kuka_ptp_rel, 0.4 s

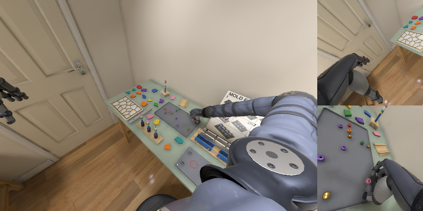R joints 70 85 -115 93 30 -18 74, 435 -547 14, 0 0 -100, 96 -26 0, 15, tips 18 26 106, 17 68 108, 6 43 74, -10 40 66, -21 39 60. L joints 76 37 -35 106 55 -115 42, 549 216 439, 0 0 -100, -100 0 0, 96, tips 15 12 123, 21 -106 124, 4 -106 125, -13 -107 122, -28 -104 102. Torso joints 752. Base. Head -31 44. Camera 121 -42 668, 62 -37 -69, -51 -86 0

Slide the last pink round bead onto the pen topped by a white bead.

R: PTP_REL {A1 -2.47, A2 -1.65, A3 0.63, A4 -1.86, A5 -4.37, A6 1.07, A7 5.00}
R: GRIP(15.3)
L: PTP_REL {A1 -0.01, A2 -0.01, A3 -0.02, A4 -0.07, A5 -0.03, A6 0.04, A7 -0.04}
